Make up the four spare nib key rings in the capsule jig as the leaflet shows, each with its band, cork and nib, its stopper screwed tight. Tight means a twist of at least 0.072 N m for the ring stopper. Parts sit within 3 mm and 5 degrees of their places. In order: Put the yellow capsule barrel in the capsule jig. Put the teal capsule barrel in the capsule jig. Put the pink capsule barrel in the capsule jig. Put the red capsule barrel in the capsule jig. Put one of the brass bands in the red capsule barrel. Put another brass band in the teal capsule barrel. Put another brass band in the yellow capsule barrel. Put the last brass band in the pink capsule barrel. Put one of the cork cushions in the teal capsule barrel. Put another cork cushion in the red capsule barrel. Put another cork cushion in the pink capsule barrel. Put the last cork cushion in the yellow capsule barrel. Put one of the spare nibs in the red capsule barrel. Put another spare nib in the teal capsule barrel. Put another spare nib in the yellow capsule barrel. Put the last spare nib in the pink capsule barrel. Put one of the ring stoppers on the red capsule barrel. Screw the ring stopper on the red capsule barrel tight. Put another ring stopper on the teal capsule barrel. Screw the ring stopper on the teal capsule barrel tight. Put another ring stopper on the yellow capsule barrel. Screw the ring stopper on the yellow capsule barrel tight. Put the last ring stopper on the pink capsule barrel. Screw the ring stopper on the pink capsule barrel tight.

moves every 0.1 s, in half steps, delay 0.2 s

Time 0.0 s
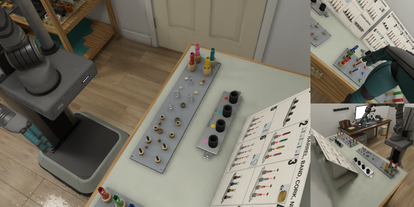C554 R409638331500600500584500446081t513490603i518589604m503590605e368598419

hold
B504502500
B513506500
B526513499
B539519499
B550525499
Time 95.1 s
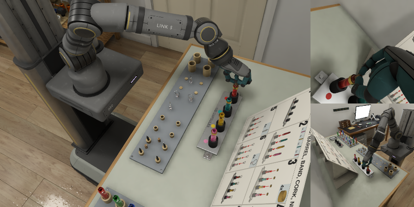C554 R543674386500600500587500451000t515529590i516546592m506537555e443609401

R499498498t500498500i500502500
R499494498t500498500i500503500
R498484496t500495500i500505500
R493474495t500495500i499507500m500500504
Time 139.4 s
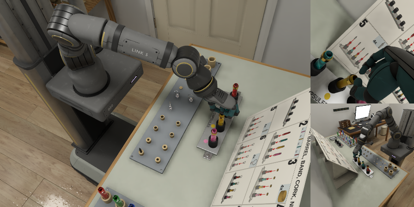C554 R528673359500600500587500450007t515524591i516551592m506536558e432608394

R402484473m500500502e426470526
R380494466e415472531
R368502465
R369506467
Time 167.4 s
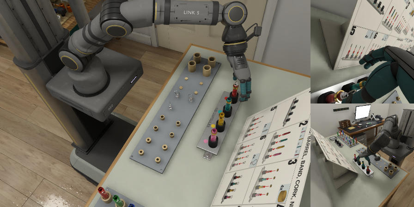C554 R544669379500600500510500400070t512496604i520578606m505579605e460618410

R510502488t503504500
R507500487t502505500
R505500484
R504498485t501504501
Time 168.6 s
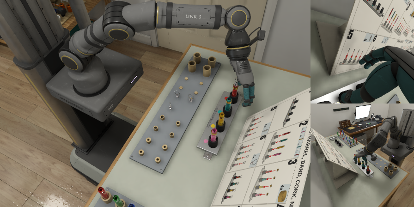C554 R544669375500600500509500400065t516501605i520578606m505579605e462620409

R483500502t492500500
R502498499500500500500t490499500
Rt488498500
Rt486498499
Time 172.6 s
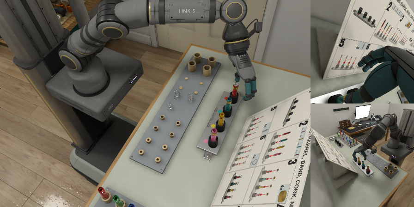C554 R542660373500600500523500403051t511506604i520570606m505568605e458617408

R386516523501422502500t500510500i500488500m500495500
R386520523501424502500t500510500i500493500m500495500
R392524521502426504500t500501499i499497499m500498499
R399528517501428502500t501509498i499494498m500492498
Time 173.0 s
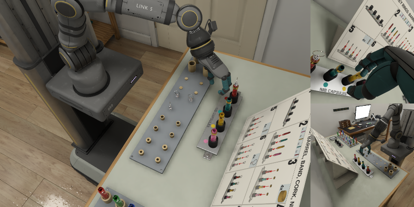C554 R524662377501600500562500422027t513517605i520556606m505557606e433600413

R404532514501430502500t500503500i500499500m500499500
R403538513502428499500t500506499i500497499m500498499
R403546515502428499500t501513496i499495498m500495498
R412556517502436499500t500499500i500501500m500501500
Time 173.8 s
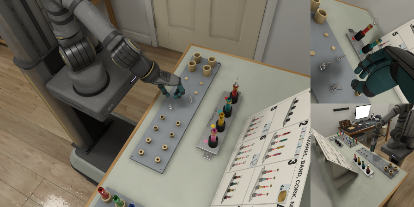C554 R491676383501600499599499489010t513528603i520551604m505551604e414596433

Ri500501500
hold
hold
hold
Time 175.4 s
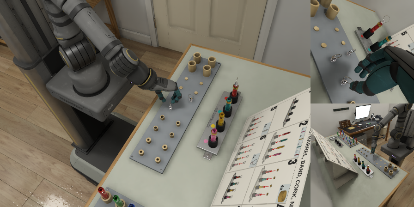C554 R490682383500600500600500493017t512525605i520554605m505554605e415596430

R501540502
R501532502
R503520501
hold
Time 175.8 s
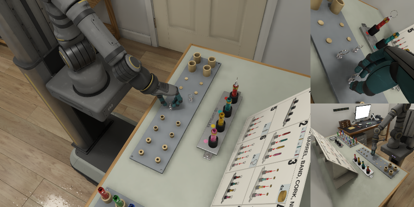C554 R490689384500600500600500493017t512525605i520554605m505554605e417596427

hold
Rt500505499i500497500m500497500
R499500498t500507499i500495500m500495500
Rm500495500
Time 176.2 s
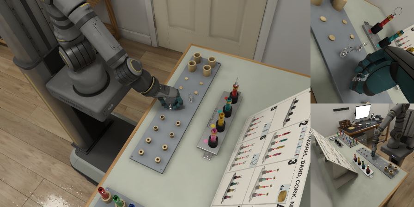C554 R490692384500600500600500493017t512525605i520554605m505554605e418596425

Rt500505500i500495500m500495500
Rt500503500i500495500m500495500
Rt500503500i500495500m500495500
R502498499t500499500i500494500m500500499
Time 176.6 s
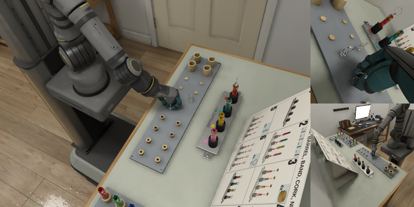C554 R490692384500600500600500493005t512531604i520548605m505548606e418596425

R502492499t501503499i500499499m500498498
R502484499t501507497i499498498m500496497
R504468498500502500500t501511496i499498498m500495498
R510452497500506500500t500508498i499499499
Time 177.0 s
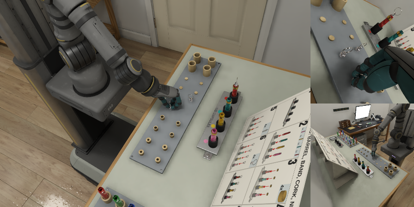C554 R491691384500600500600500493002t513531605i520543605m505547605e418596425

R530436492500514500500t500505499m499496499
R553426485500522500500
R579428478500530500500
R597434474500536500500t499505498
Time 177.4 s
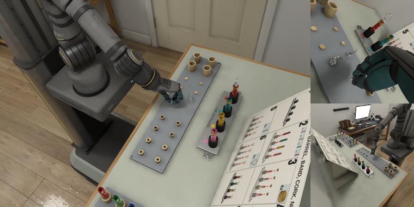C554 R493682384500600500599500489000t513533604i520544605m505547606e416596429

R607446473500540500500
R612454473501542497500t499506498m500496498
R614462474501542497500t500507498m500495498
R613470475499542498500i500497499
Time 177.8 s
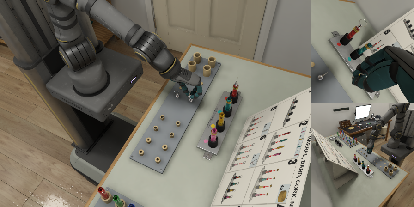C554 R509671379499600500595501468000t513533604i519544605m505547606e420596425

R605484477499538498500t500507497
R590498479499532498500m500495497
R564510486499522498500t499507497i499498499
R538516492
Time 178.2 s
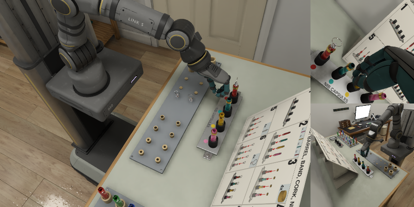C554 R528667375500600500584500446000t513534604i520544604m505547606e432600414

R516514496
Rt499504499i500499500m499496498
hold
Ri500499500
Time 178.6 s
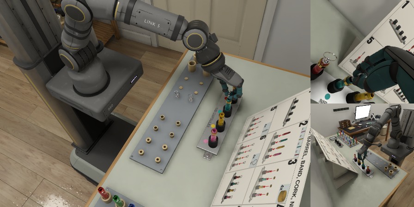C554 R535669374500600500580500440000t513533604i519544604m506547605e440603411

hold
hold
hold
R497500499
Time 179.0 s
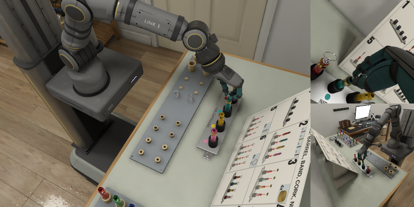C554 R535669374500600500580500441000t513533604i520544605m505546605e440603411

hold
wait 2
R501498497489502505500
R503498496477502512500
R504498500465500515500
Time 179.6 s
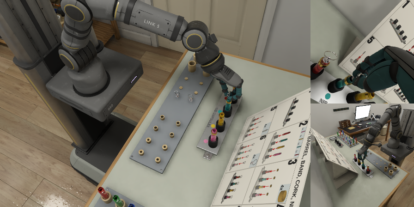C554 R535669374500600500580500441000t513533604i520544605m505546605e440603411

R505498506463500516500t498506498
R504498509463500516500
R504500509465500515500
R504504504476500510500t499506498
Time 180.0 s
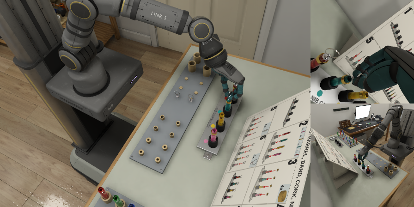C554 R535669373491598481580495441000t512533604i520544605m505546605e442604414

R503506501487500504500
R501510497m500495498
R499510498500504500500
R501508497500530500500t499507497i499498499
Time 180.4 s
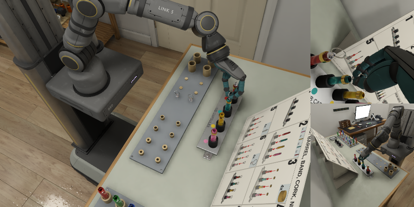C554 R536669374486594468581492441000t512533604i520544605m505546605e445605417

R503502496500562500500
R503500496500584500500
R503498496500592500500t499507498
R502498495500592500500
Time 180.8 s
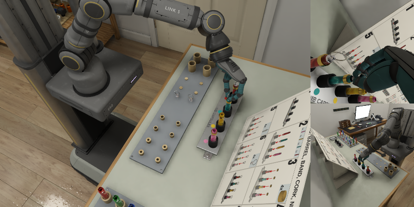C554 R536670374479594472566492425000t512534603i520545605m505546605e449607417

R502498495500588500500
R501496497500562500500
R499492498
R497490499
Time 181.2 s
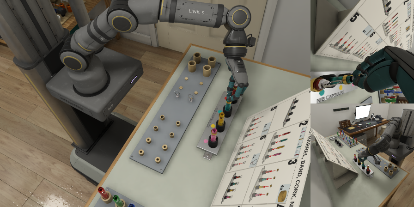C554 R536670374468594487518492402000t512534604i519545605m505546605e464620418

hold
hold
hold
R500500500505470502500
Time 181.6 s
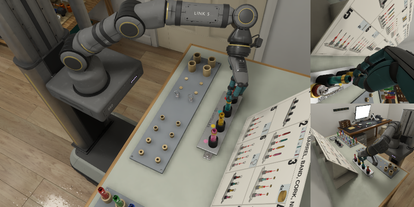C554 R535669374467594489510492401000t512534604i520545605m505546605e469626417

R497502504513440503500
R496502504517416503500
R496500504519410502500
R496498502521410501500
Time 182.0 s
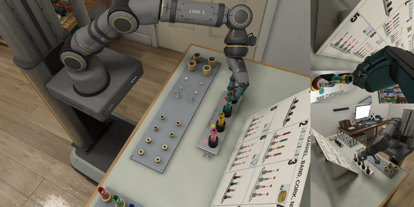C554 R536669374468594486531497405000t512534604i520545605m505546605e465621417

R497498499519416502500
R496500497513442500500
R499504498507470501500
R502508499
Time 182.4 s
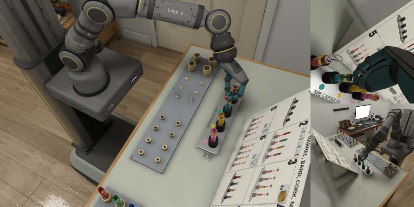C554 R535669374475595482574507433000t512534604i519545605m505546605e451609414

R503510496502504499500
R502508495502532499500
R502506495502562499500
R502506495501584502500
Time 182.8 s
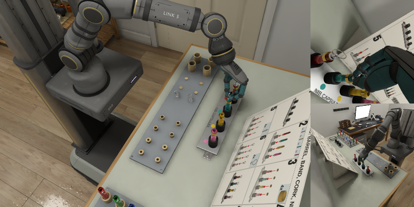C554 R536670374477596482578507438000t512533604i519544605m505546605e449608413

R501504493500592500500
R501504493500594500500
R499502494500590500500
R497500495498564501500
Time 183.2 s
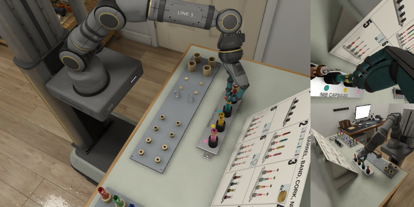C554 R536670374472596495542508410000t512533604i519544604m505546605e458614414

R496496497
R496494497
R496494497500504500500
hold
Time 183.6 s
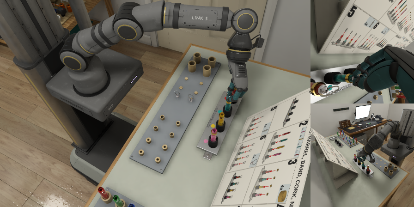C554 R536670374472596505509508401000t511533604i519545605m505546605e468626414

hold
hold
R497498499t500504499i500499500m500498499
Rt499500500i500499500m500499500
R499500498500500500500t500499500i500501500m500501500
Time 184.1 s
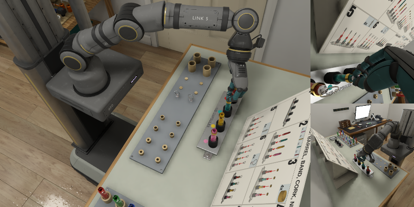C554 R536670374472596505508508401000t512533604i520545605m505547605e468626414

R498500496t500498500i500502500m500502500
Rt500498500i500503500m500503500
R498498496499500498500t500501500i500501500m500499500
R497496490497500490500t500496500i500506500m500504500
R497492481496500479500t501490500i500511500m500510500
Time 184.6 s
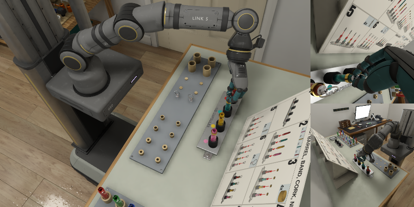C554 R536670374472596505508508401005t511530604i520547605m505549605e468627414

R495490476495500471500t501482499i500514500m500515499
R496488473495500467500t501476498i500517500m500516500
R496488475495500467500t501475498i500519500m500518500
R496490475496500469500t500483499i500518500m500517500
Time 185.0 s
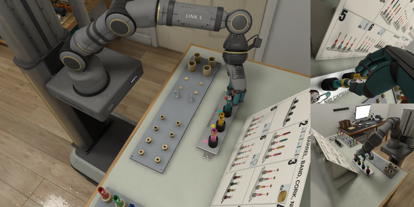C554 R536669371483599503509504400028t512518604i520558605m505559605e464621414

R506494481498500479500t500493500
R515498486t500499501
R521500483t500501501
R518500478499500498500
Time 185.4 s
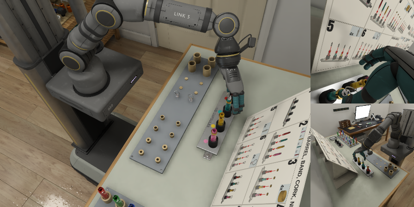C554 R536668367500600500509500400066t513499604i520578605m505577605e457613414

R506500472
R497502472
R487502475e490496485
R479500481t500503500
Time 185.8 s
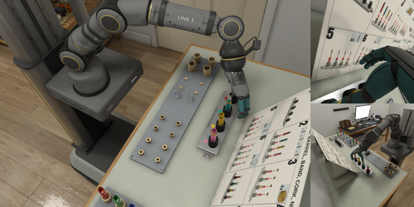C554 R539668364500600500509500400068t513498604i520578605m505578605e459616413

R472498489t499504500
R470498497
R473498509
R479498517t496501500
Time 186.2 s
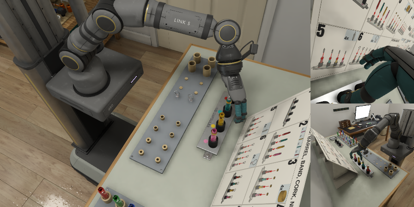C554 R536668361501600500509500400066t515500604i520578605m505578605e457614411

R492500524
R501500524t497498500
R513500521t498496500
R521502514t500495500
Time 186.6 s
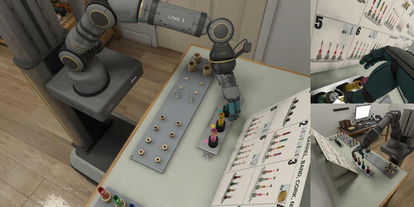C554 R533669364501600500509500400062t512504604i520578605m505578605e453611413

R526502507
R527502500t503496500
R524500490t504497500
R518500482
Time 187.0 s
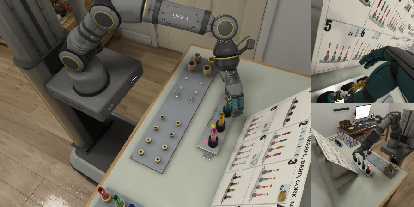C554 R536669366500600500509500400065t509501604i520578605m505578605e455613413

R508498476t505500500
R497496472t504502501
R487496475t504503501
R479496479t502504501
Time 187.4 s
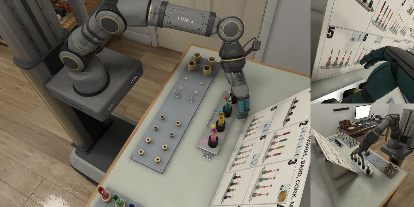C554 R539669364500600500509500400070t512496604i520578605m505578605e459616412

R472498489t500506501
R470498499
R474500511t496505500
R480500519t495503500
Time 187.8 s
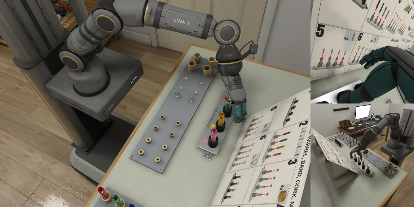C554 R536668361501600500509500400067t518499605i520578605m505578605e457614411

R492500524t494500499
R504500525t495498499
R513498522t497496499
R520498517t498494499
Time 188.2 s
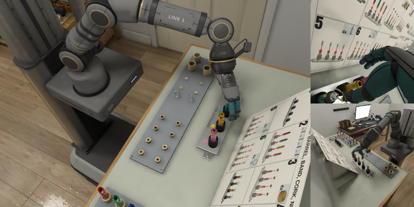C554 R533668364501600500509500400061t513505605i520578605m505578605e453611413

R524500508
R526502498t501494500
R523502488t503495500
R521502483t505497500
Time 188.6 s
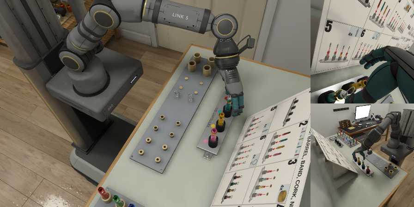C554 R536668367501600500509500400065t508501604i520578605m505578605e455612413

R513500485
Rt505501501
Rt504502501
Rt502503501
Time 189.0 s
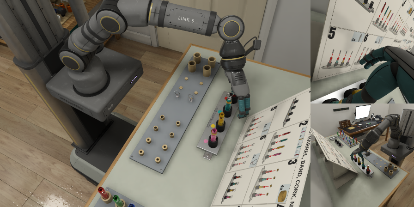C554 R540669365500600500509500400070t512496604i520578605m505578605e459616412

hold
R498500496t500503500
R496500488t499503500
R492500479t498503500
R483498475
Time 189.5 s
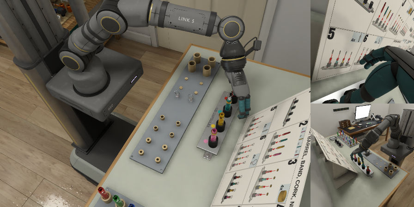C554 R540669365501600500509500400068t515498605i520578605m505578605e459616412

R477498480t497502500
R470498488t494502500
R468500498t491501500
R475502513t496499500
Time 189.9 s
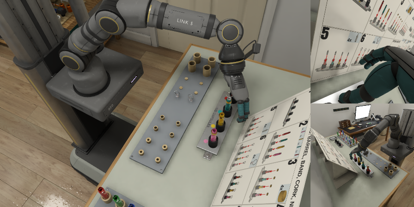C554 R538669361501600500509500400065t519501605i520578605m505578605e458616411

R483502520t500498500
R495500525
R504498525
R513498522
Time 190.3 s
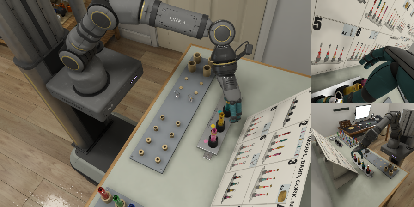C554 R533669363501600500509500400065t511501605i520578605m505578605e454612412

R520500517
R524500508
R524500499t502498499
R523498488t503498499
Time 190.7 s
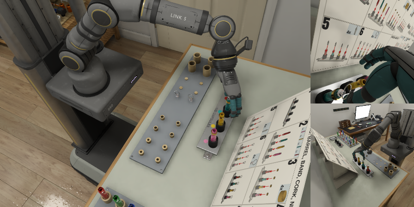C554 R535669366501600500509500400064t511502605i520578605m505578605e455612414

R517498480t504499500
R509498473
R499498471t503501501
R487498475t502503501
